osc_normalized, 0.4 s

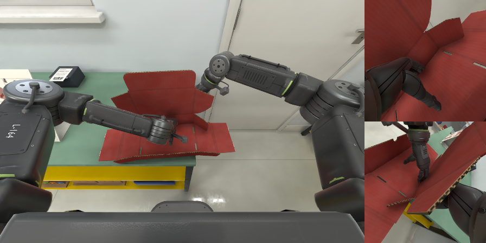R 515 -72 868, 0 -21 -98, -2 98 -21, 81, tips 15 24 105, 23 121 81, 4 129 86, -15 122 82, -32 104 71. L 435 40 785, 0 0 -100, -98 17 0, 81, tips 13 10 103, 18 -89 104, 4 -89 106, -10 -90 102, -24 -88 86. Base. Head 0 54. Camera 127 0 1308, 58 0 -81, 0 -100 0

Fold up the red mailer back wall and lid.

[0.132, 0.023, -0.114, 0.183, -0.007, -0.078, -1.00, 0.000, 0.000, 0.000, -0.008, 0.016, -0.024, 0.000, 0.000, 0.000, 0.000, 0.000, 0.000, 0.000, 0.000, 0.000, 0.000, 0.000, 0.000, 0.000, 0.000, 0.000, -1.00, 0.000, 0.000, 0.000, 0.000, 0.000, 0.000, -0.006, -0.005, -0.006, 0.000, 0.000, 0.000, 0.000, 0.000, 0.000, 0.000, 0.000, 0.000, 0.000, 0.000]
